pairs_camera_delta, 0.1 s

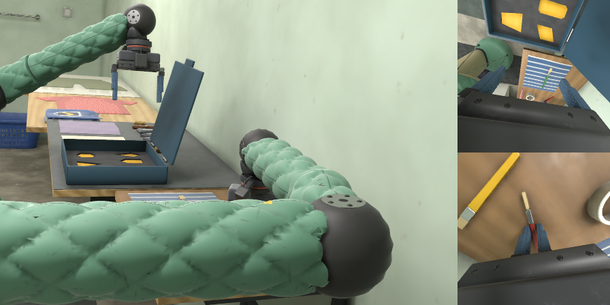R 45 195 1134, -10 97 24, -98 -14 13, 14. L -250 -152 1422, -4 100 5, 94 2 35, 110. Camera 476, 11 -96 -24

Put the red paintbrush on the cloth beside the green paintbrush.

R: position x=-1 y=+0 z=-1 rotation rx=+0.4 ry=+0.1 rz=-0.2 grip=-3 | L: position x=+0 y=+0 z=+0
